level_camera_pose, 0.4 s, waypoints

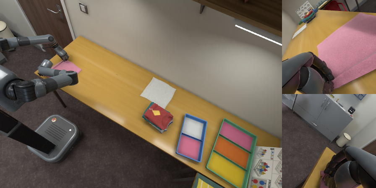R -744 1279 894, 0 100 1, -86 0 51, 0, tips 18 44 119, 25 60 123, 6 59 122, -14 60 121. L -627 1279 1086, 0 100 0, -87 0 49, 0, tips 18 -44 119, 25 -60 123, 6 -59 122, -14 -60 121. Base. Camera 2115, 10 86 50, 99 -11 0
R314820473500600501414500551000t500500500i500500500m500500500r500500500 L343820521500600500413500549000t500500500i500500500m500500500r500500500 B500500500

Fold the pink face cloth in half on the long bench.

R315821473501600499414501551000t504523488i498480493m500491497r500495500 L344821521500600500412500548000t503476487i498519492m500508498r500504500
